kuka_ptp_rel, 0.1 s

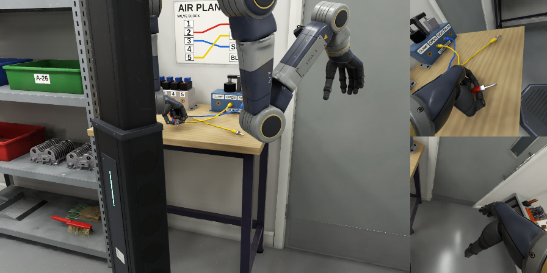R joints 9 16 10 126 9 -106 -14, 417 -267 1071, 0 0 -100, 100 0 0, 96, tips 15 -12 123, 21 106 124, 4 106 125, -13 107 122, -28 104 102. L joints 68 -2 -5 93 39 -101 -73, 284 338 860, -11 -29 -95, -94 35 1, 3, tips 18 -33 106, 18 -58 107, 7 -45 63, -10 -42 56, -22 -42 51. Torso joints 707. Base. Camera -486 -710 1276, 62 70 -34, 75 -67 -1

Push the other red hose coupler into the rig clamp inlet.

L: PTP_REL {A1 -0.51, A2 -1.52, A3 -0.62, A4 2.67, A5 -0.19, A6 1.94, A7 4.34}
L: GRIP(0.0)
L: SET_thumb({thumb_x 0.5, thumb_y -1.2, thumb_z -0.7})
L: SET_index({index_x 0.6, index_y 1.4, index_z -0.3})
L: SET_ring({ring_x -0.2, ring_y -1.2, ring_z 0.0})
